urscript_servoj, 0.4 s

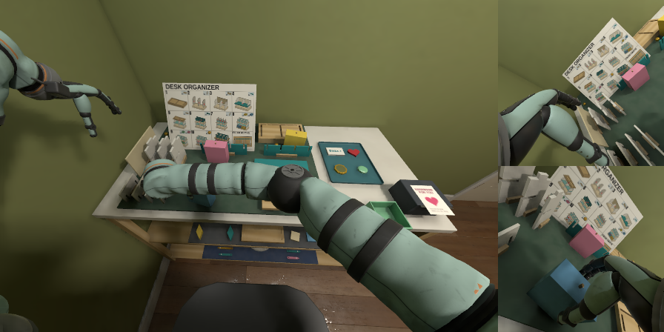R joints 90 -12 -77 57 78 -112 140, 452 199 902, 0 -1 -100, 97 -26 1, 66, tips 12 0 105, 18 78 105, 3 78 105. L joints 44 68 5 108 111 -128 71, 486 388 1141, 0 0 -100, -100 0 0, 81, tips 13 10 103, 18 -89 104, 3 -89 105. Torso joints 260. Base. Camera 132 6 1385, 66 3 -75, 4 -100 0
servoj([1.5651, -0.2073, -1.3520, 1.0027, 1.3589, -1.9497, 2.4427]) # right
rq_move(46) # right
set_thumb([0.012, 0.000, 0.105]) # right
set_index([0.018, 0.078, 0.105]) # right
set_middle([0.003, 0.078, 0.105]) # right
servoj([0.7655, 1.1785, 0.0947, 1.8851, 1.9339, -2.2356, 1.2457]) # left
rq_move(0) # left
set_thumb([0.013, 0.010, 0.103]) # left
set_index([0.018, -0.089, 0.104]) # left
set_middle([0.003, -0.089, 0.105]) # left
set_torso([0.260])
set_base([0.000, 0.000, 0.0000])

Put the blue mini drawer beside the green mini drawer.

servoj([1.5645, -0.2079, -1.3524, 1.0010, 1.3580, -1.9479, 2.4415]) # right
rq_move(58) # right
set_thumb([0.012, 0.002, 0.105]) # right
set_index([0.018, 0.074, 0.105]) # right
set_middle([0.003, 0.075, 0.105]) # right
servoj([0.7655, 1.1633, 0.1044, 1.8872, 1.9354, -2.2577, 1.2546]) # left
